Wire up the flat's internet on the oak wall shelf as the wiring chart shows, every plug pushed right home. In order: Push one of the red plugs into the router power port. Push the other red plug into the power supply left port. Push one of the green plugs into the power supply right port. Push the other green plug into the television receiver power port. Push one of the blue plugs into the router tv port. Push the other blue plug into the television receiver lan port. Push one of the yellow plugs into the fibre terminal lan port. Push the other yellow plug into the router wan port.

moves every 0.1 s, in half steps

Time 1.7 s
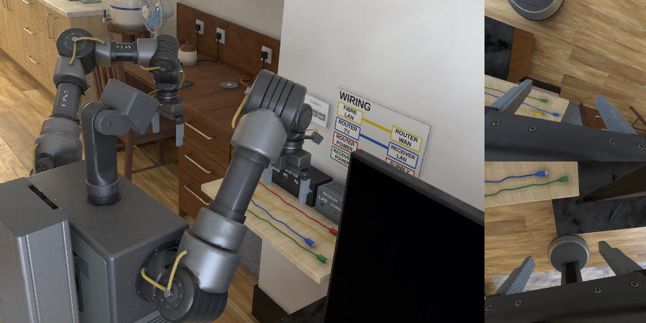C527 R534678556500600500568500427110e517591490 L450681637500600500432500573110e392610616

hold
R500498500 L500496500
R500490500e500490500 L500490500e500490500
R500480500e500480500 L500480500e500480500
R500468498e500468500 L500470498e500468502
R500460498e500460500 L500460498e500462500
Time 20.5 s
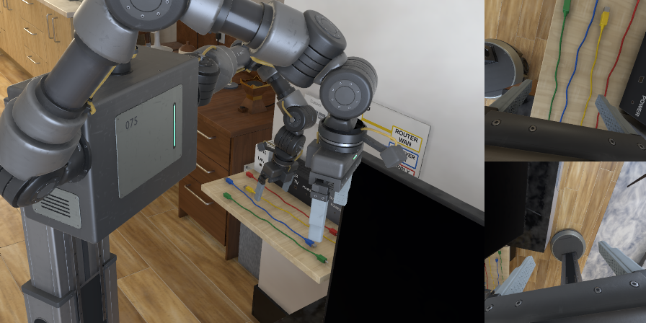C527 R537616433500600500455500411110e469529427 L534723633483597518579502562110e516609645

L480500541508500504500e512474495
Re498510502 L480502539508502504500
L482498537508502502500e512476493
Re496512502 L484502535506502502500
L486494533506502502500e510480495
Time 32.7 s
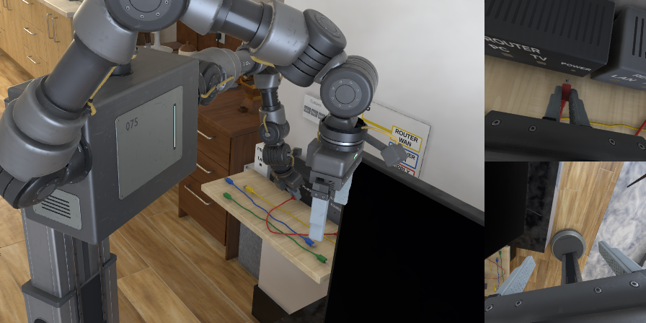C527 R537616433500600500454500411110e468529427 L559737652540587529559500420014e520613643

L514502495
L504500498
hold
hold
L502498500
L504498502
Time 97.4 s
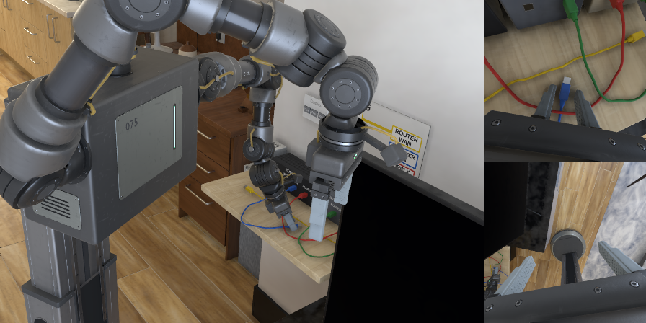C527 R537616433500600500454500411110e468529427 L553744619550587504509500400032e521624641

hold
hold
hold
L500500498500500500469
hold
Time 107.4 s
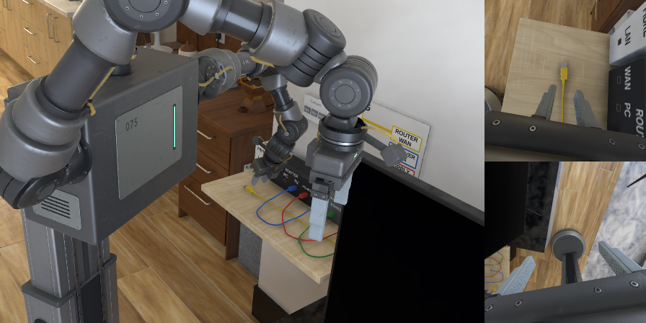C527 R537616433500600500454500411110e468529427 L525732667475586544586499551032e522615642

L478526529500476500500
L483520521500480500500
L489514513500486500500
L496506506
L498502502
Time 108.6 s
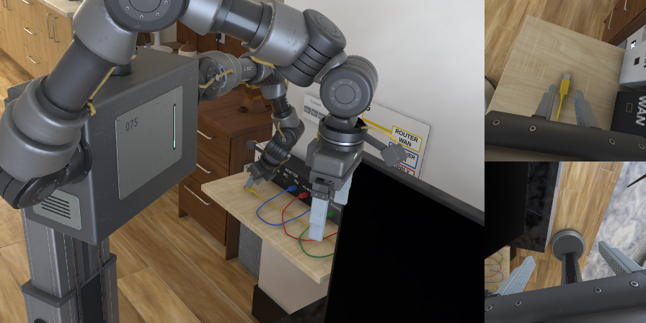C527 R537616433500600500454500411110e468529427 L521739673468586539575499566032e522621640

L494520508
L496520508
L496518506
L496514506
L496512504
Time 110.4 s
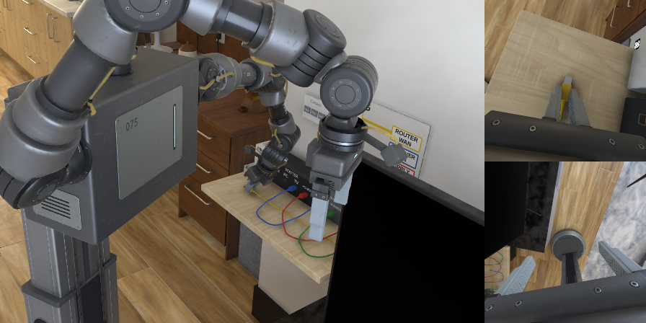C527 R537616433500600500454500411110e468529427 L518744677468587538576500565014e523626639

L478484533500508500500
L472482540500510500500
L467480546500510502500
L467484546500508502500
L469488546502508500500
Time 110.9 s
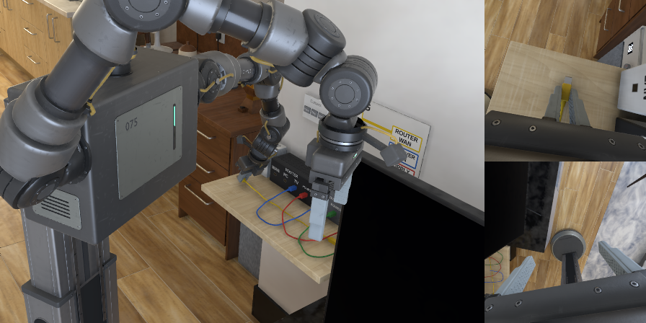C527 R537616433500600500454500411110e468529427 L512741686470586540580500560014e520622642

L467490546502510500500
L465490548502510500500
L463490550502510500500
L465492550502508500500
L465494548502508502500
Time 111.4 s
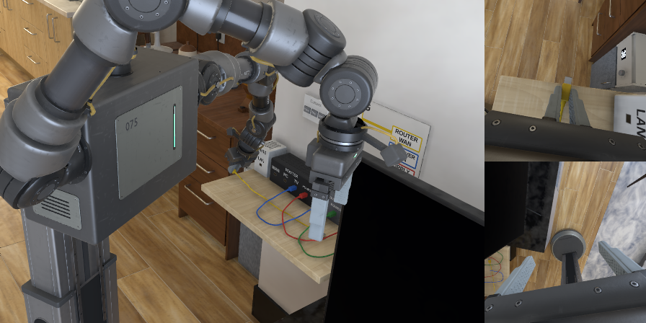C527 R537616433500600500454500411110e468529427 L503739698473586544585500553014e518621643

L467494548502510502500
L465494548502510500500
L465494548502510500500
L463494546502508500500
L465492546502508500500
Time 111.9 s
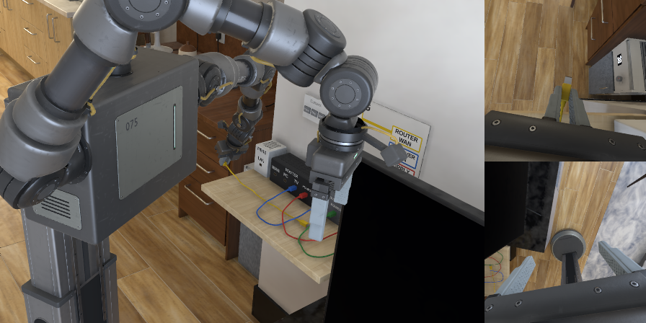C527 R537616433500600500454500411110e468529427 L494737711476585548589500546014e515625644

L463492544502510500500
L463490542502510502500e486522501
L461488544504510502500
L463488542504512500500
L459486542504514500500
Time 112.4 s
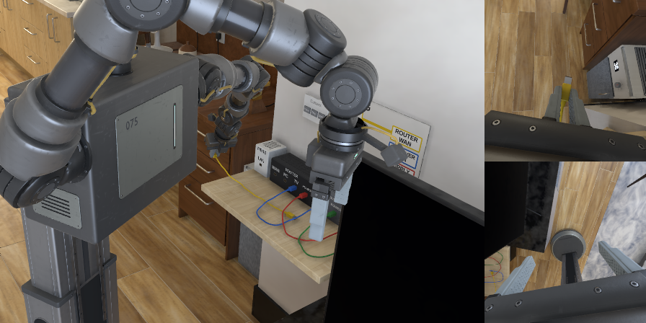C527 R537616433500600500454500411110e468529427 L484735722479583552593500537014e510630644

L460486540502516500500
L458484538504516500500
L456484533504514500500
L456482531504514500500
L454482531504514500500
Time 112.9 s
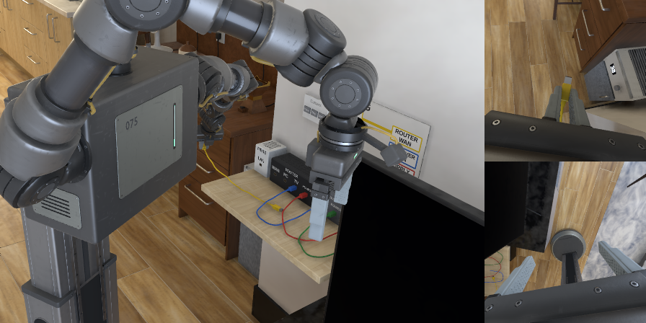C527 R537616433500600500454500411110e468529427 L473731731486582556597500525014e502634646

L454480531504516500500
L452480529502516500500
L452480527502516500500
L450478527504514500500
L450478525504514500500
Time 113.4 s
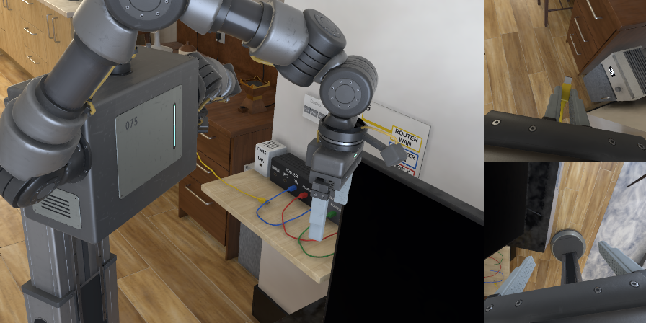C527 R537616433500600500454500411110e468529427 L463727737492580559599500513014e490637648

L453478521504514500500
L459482518504512500500
L467486512502508500500
L477490509502506500500e474508500
L488494505
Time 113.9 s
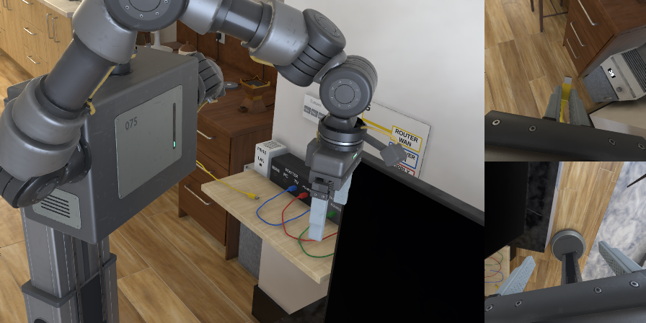C527 R536616433500600500454500411110e468529427 L453722742497579561600500504014e479638649

hold
L500498500
hold
hold
L508492492498506500500
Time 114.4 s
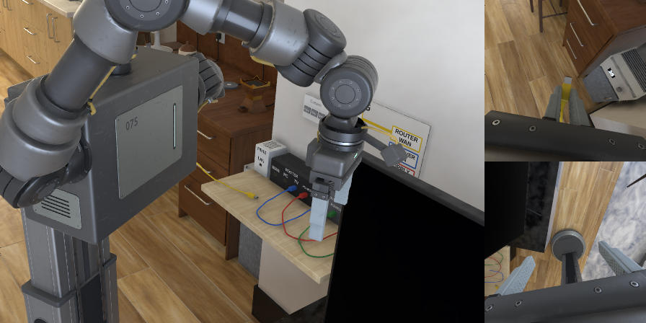C527 R537616433500600500454500411110e468529427 L453722742498579562600500504014e479639648

L521484485498512500500
L537476476496520500500
L550474467494524500500
L554476463494528502500
L556482463494528502500
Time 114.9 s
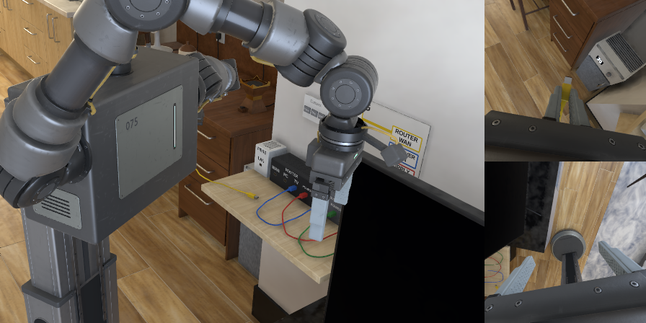C527 R537616433500600500454500411110e468529427 L462717736508581559599500487014e490633649

L554490461494530502500
L554496461494530502500
L555500459494530502500
L559502459494532502500
L557504457492532502500
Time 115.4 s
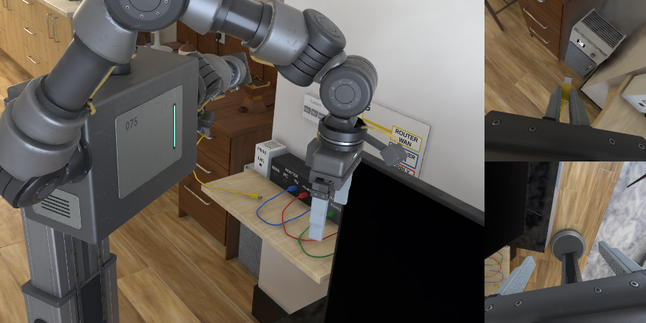C527 R537616433500600500454500411110e468529427 L476716726521583551592501462014e498628649

L557506455492532502500
L555508455494530502500
L555508457494530502500
L551508459496528502500
L550508461496524502500
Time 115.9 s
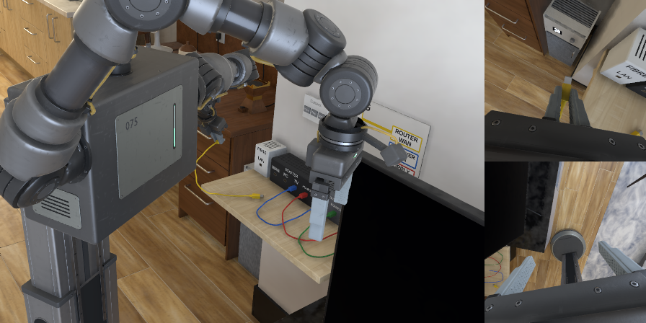C527 R537616433500600500454500411110e468529427 L490718715531586540579500439014e503624648

L550514461498520500500
L550518463500516500500
L548524463500516500500
L548530463498516500500
L546534465498516500500
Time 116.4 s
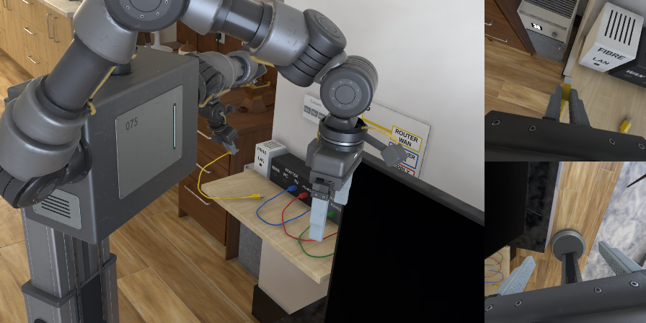C527 R537616433500600500454500411110e468529427 L503723706537587534568500427014e508622647

L546536467500514500500
L540534468500514500500
L536532472500512500500
L525524479500508500500
L519518483500506500500
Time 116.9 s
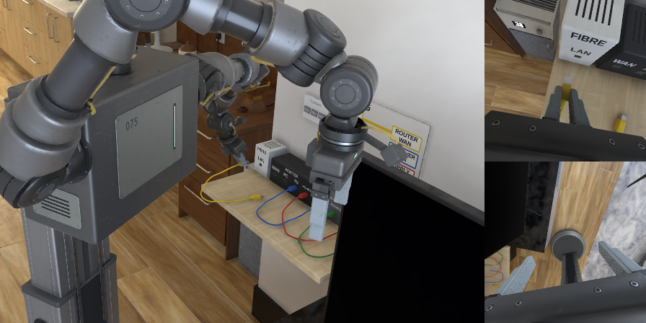C527 R537616433500600500454500411110e468529427 L513732699540587530560500420014e509624646

L511510491
hold
hold
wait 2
L502502502
L508504506
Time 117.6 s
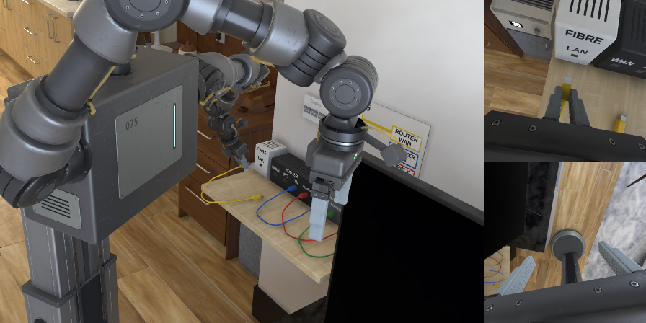C527 R537616433500600500454500411110e468529427 L514733698540587529559500419014e509625646

L515506509
L521508511
L523510511
L523510511
L521510509
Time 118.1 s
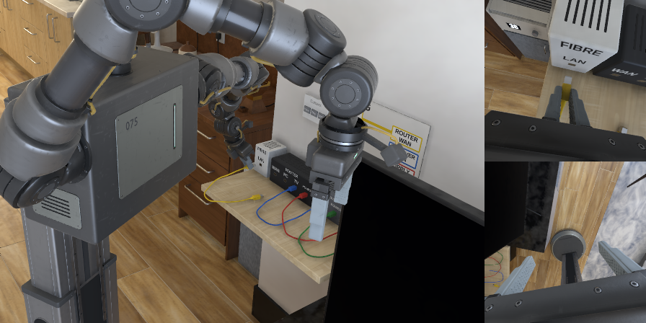C527 R537616433500600500454500411110e468529427 L519736701540587529559499419014e509627646

L517508509
L513504509
L510502505
hold
L502500500
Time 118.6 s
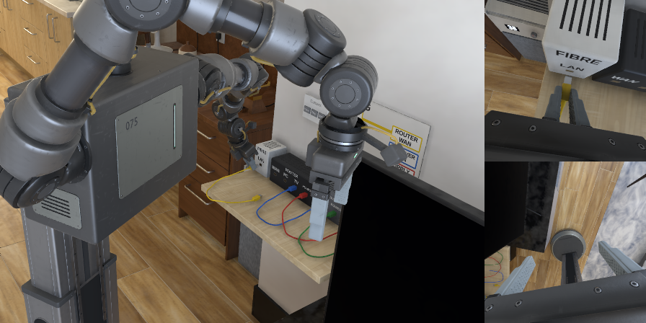C527 R537616433500600500454500411110e468529427 L522737702540587529559500419014e509628645

L500500500
hold
hold
hold
L500498500
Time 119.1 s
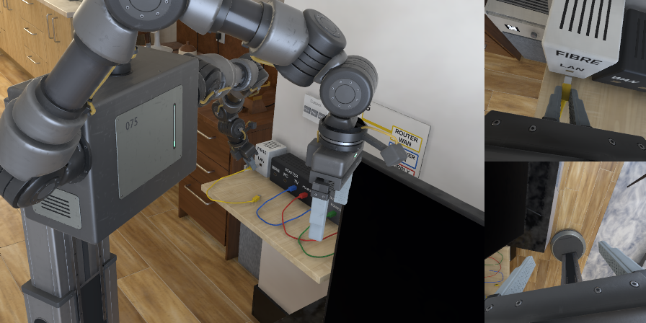C527 R537616433500600500454500411110e468529427 L522737703541587529559500419014e509629645

L504498502
L506498504
L506500504
L504500502
L504500502
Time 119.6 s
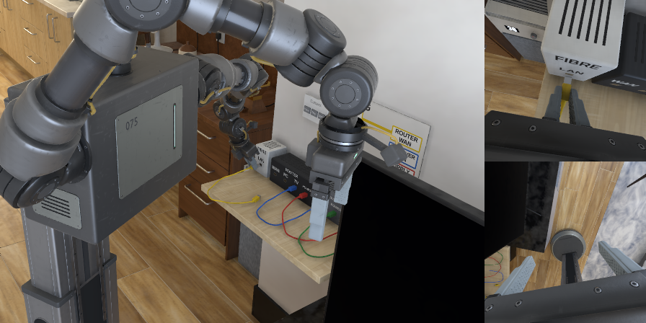C527 R537616433500600500454500411110e468529427 L523737703540587529559500419014e509629645

L504498502
L504500502
L504500502
L504500502
hold
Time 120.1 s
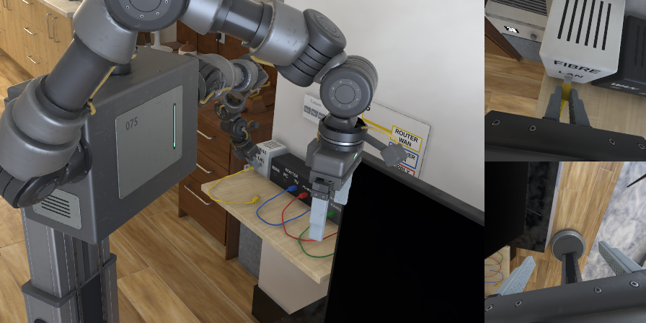C527 R537616433500600500454500411110e468529427 L524737704540587529559500419014e509629645

L504498502
hold
L504500502
L504500502
L506500502
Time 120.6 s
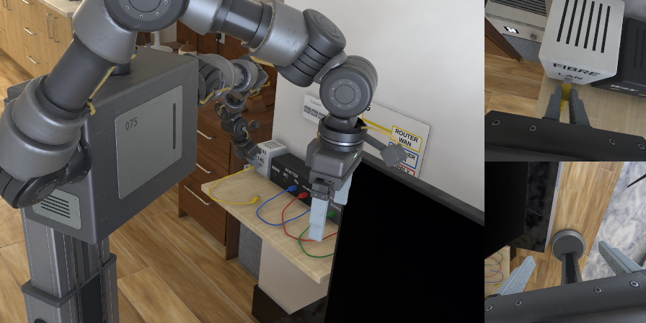C527 R537616433500600500454500411110e468529427 L525737705540587529559500419014e509629645

L506500504
L508500504
L506500504
L506500504
L506500504
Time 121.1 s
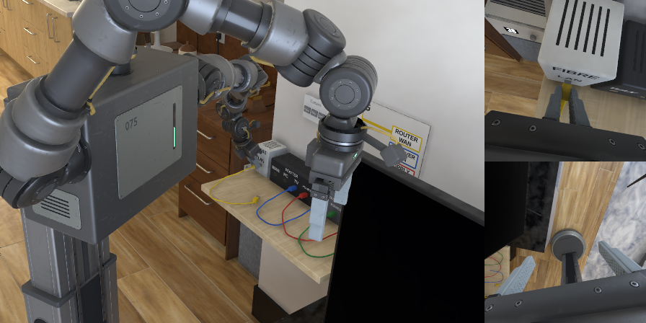C527 R536616433500600500455500411110e468529427 L526737705540587529559500419014e509630645

L508500504
L508500506
L510500507
L510500509
L512500509
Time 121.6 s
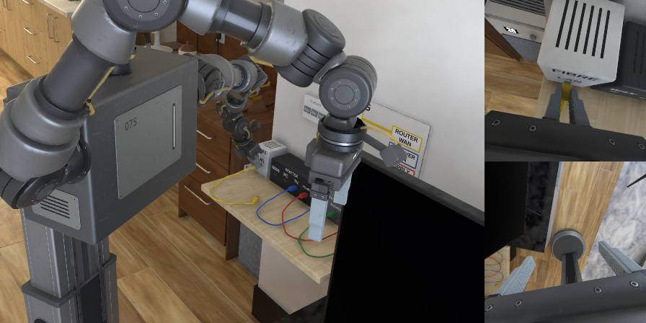C527 R536616433500600500455500411110e468529427 L526737705540587529559499419014e508630645

hold
L512500509
L513500511
L513500511
L512500509
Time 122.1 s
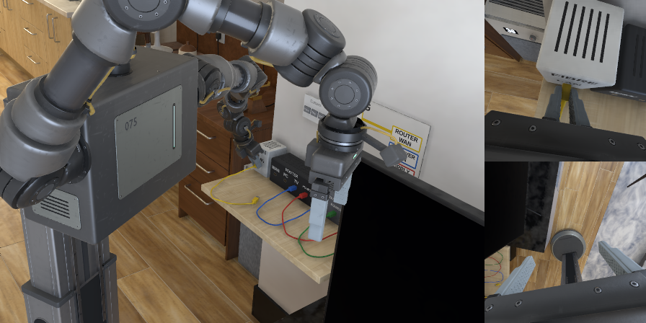C527 R536616433500600500455500411110e468529427 L527737706540587529559499419014e508630645

hold
hold
hold
hold
L504500504
L500500500502500498516
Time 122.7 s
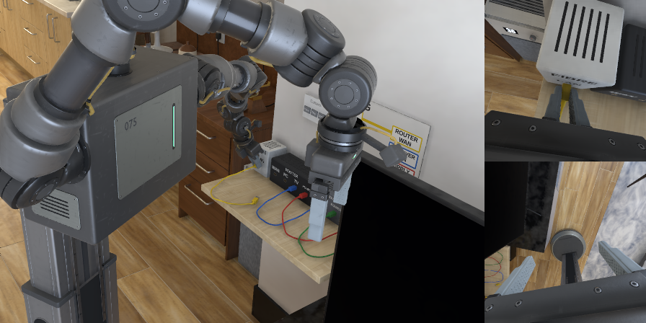C527 R536616433500600500455500411110e468529427 L527737706540587529559499419014e508630645

L498498500
hold
hold
L498496498
L494486496
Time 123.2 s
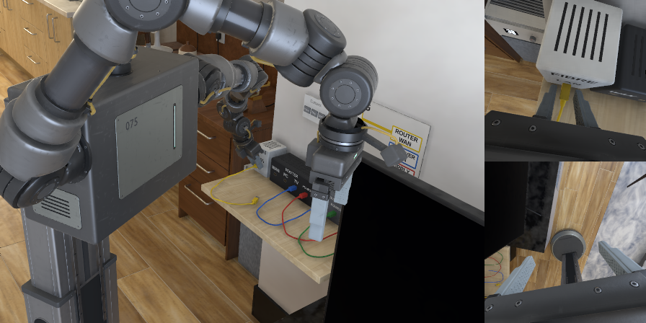C527 R537616433500600500454500411110e468529427 L527736706540587529559500419030e509630645

L490474493
L483464487500496500500
L477464481500494500505
L480472469500490500500
L484484459500486500500
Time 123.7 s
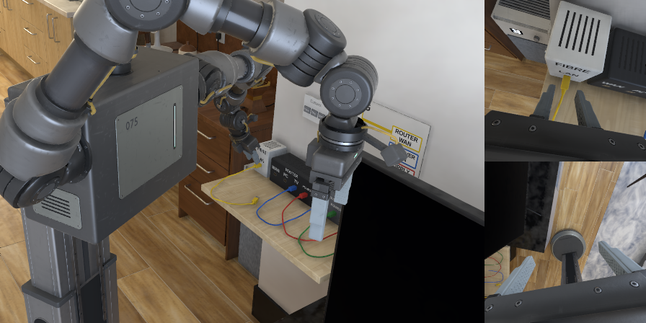C527 R537616433500600500454500411110e468529427 L523730703540586531561500421035e512620646

L491492445500484500497
L496496438500484500500
L500496430500484500500
L502496428498484500500
L502498428498482500500
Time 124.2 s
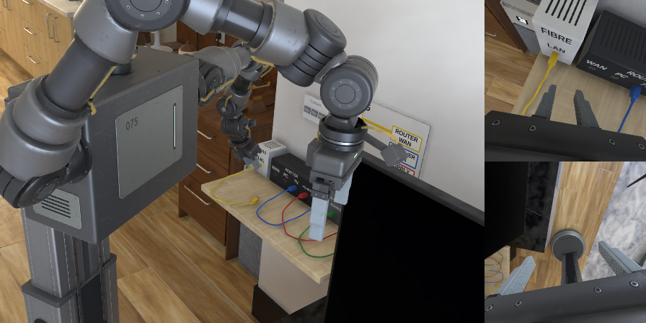C527 R537616433500600500455500411110e468529427 L522727686535586537573500431032e516609645

L502500432500484500500
L502502436500484500500
L500506440500484500500
L499512442500484500500
L499518442500484500500
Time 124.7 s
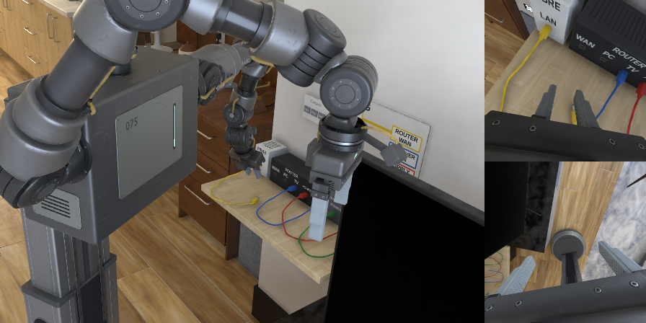C527 R537616433500600500454500411110e468529427 L522729670529586542582500442032e518605644

L499524442498484500500
L499526442498484500500
L499528448500486502500
L499526454500488502500
L500520466500492500500
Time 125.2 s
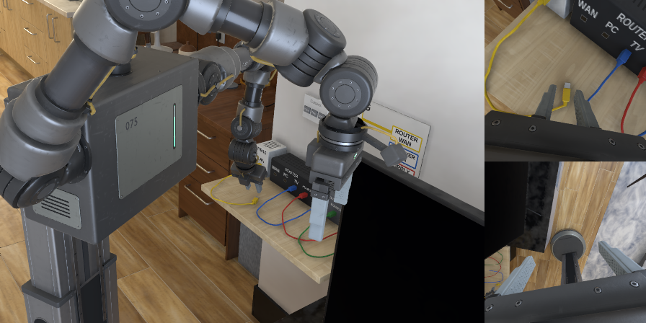C527 R537616433500600500454500411110e468529427 L522735657524586544588500453032e518611644

L499514476500494500500
L499506488500496500500
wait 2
L500500500
hold
L500502500
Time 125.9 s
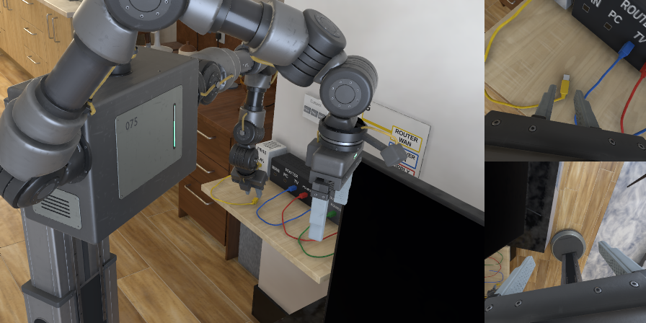C527 R537616433500600500454500411110e468529427 L522737654522586545590500456032e518613644

L500506502
L502514504
L502518506
L504520506500498500503
L504522506
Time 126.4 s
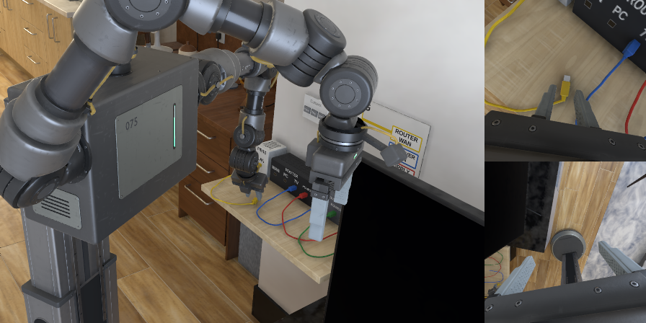C527 R537616433500600500454500411110e468529427 L522740654522587545590500456032e518616643

L504522506
L502518506500500500496
L502514506
L502512502
L502508502
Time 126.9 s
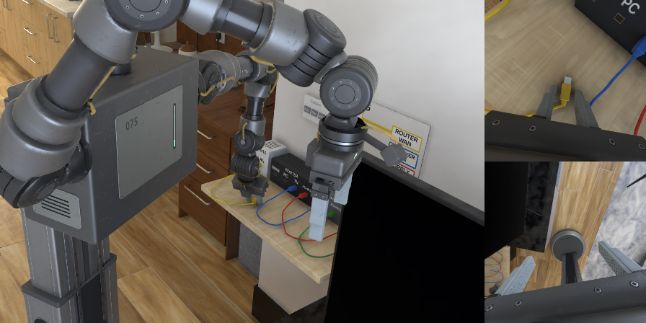C527 R537616433500600500454500411110e468529427 L523745656522587545590500457031e518620643

hold
hold
L500500500500498500469
hold
L500500500500500500500
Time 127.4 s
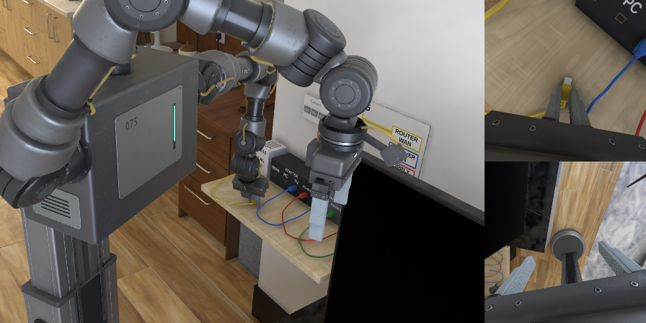C527 R537616433500600500454500411110e468529427 L523745656522587545591500458014e518621643

hold
hold
hold
L502490504500504500500
L504480508500506500500
L507472518500512500500
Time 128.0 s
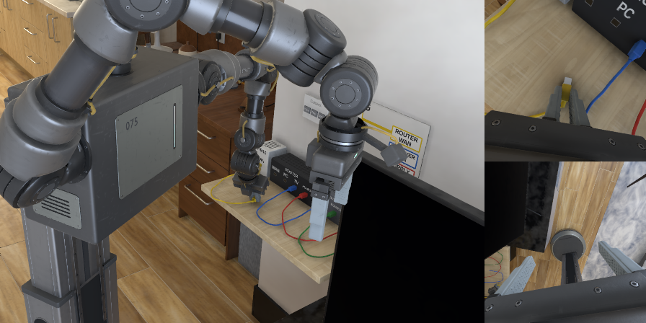C527 R537616433500600500454500411110e468529427 L524743657523587544589500455014e518619643

L509470525500516500500
L508472533500520500500
L508480537500522500500
L507486543500522500500
L507488545500522500500
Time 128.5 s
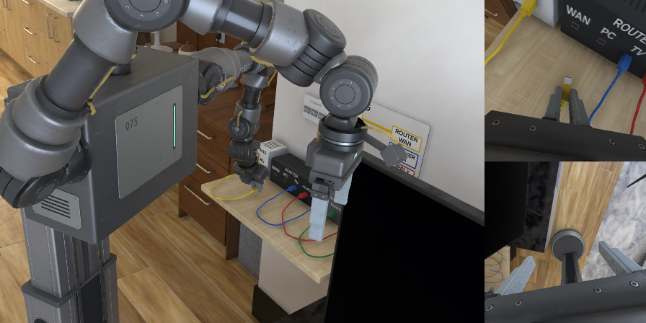C527 R537616433500600500454500411110e468529427 L526737666530587540580500440014e518613644

L509488549500524500500
L509488549500524498500
L513492545500524498500
L518496539500522500500
L522500537500518500500
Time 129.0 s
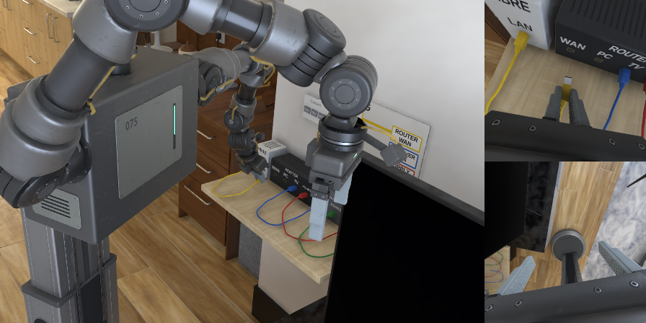C527 R537616433500600500454500411110e468529427 L529736677537587533567500426014e517613645

L524500535500514500500
L524502532500510500500
L522502527502508500500
L519504521500506500500
L513504515500506500500
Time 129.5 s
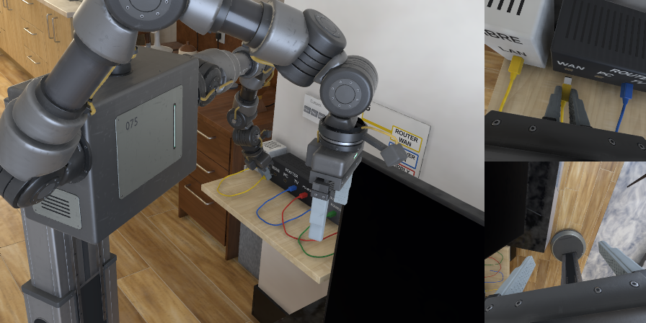C527 R537616433500600500454500411110e468529427 L535736685540587529560500420014e516616645

L508502506
hold
hold
hold
L500498502
L502498504
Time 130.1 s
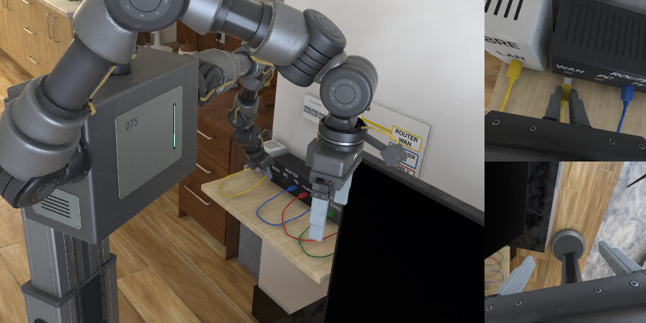C527 R537616433500600500454500411110e468529427 L536737685540587529559500419014e516617645

L504498506
L504498504
L504498502
L504498502
hold
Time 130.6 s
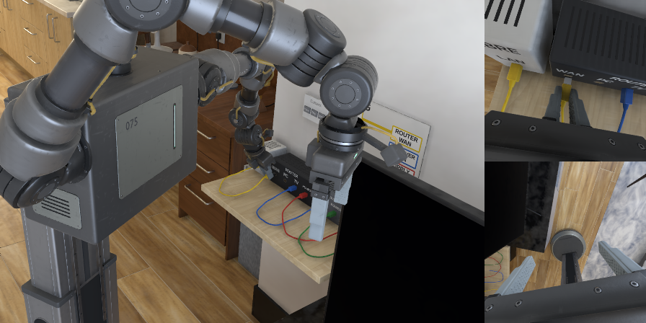C527 R537616433500600500454500411110e468529427 L537736686540587529559500419014e516617645

L502500504
L502500504
L502500504
L504500502
hold
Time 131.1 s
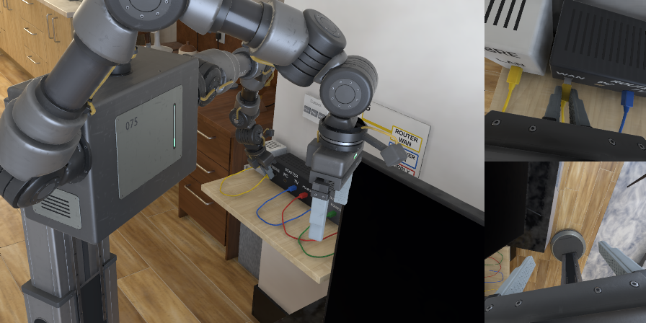C527 R537616433500600500454500411110e468529427 L537736687540587529559500419014e516617645

L504498502
L504498502
L506498504
L506498504
L506498504
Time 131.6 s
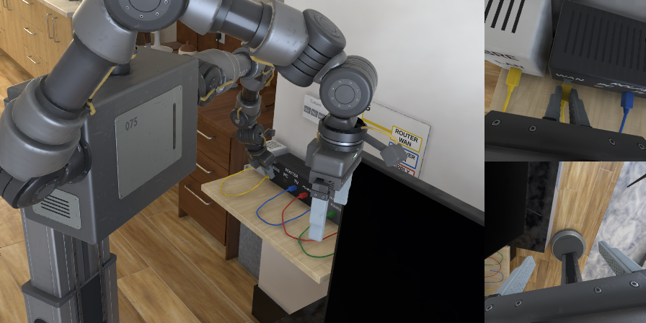C527 R537616433500600500454500411110e468529427 L538737687540587529559500419014e516618645

L506498504
L506498506
L506498504
L506498504
L508498506
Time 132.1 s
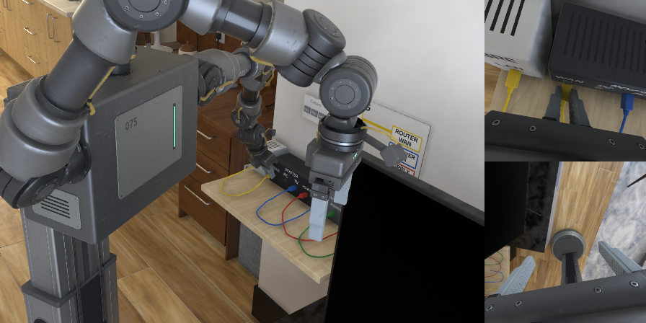C527 R536616433500600500454500411110e468529427 L538737688540587529559500419014e516618645

hold
L510496509
hold
L512498509
L511498511
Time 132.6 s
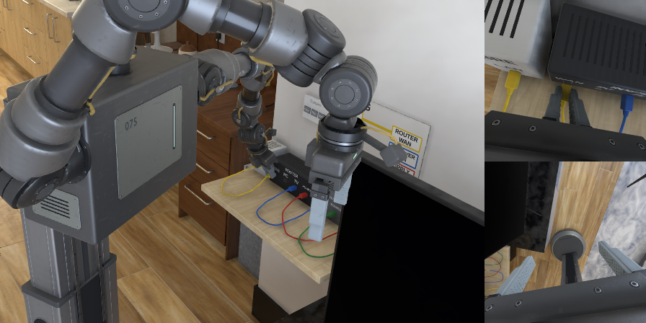C527 R536616433500600500455500411110e468529427 L539737688539587528559500419014e516618645

L513498511
L513498511
L512498509
L512498509
hold
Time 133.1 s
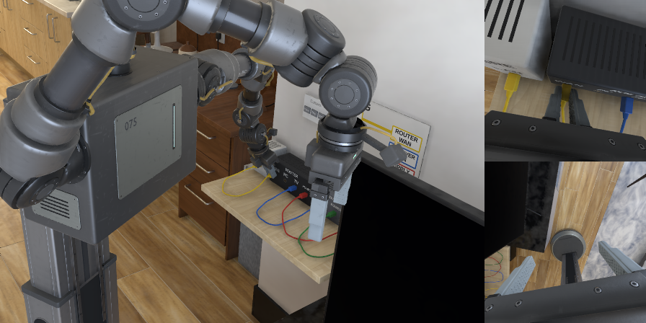C527 R536616433500600500454500411110e468529427 L540737689539588528559500419014e516618644

hold
hold
L506498504
L500498502502500496516
hold
hold
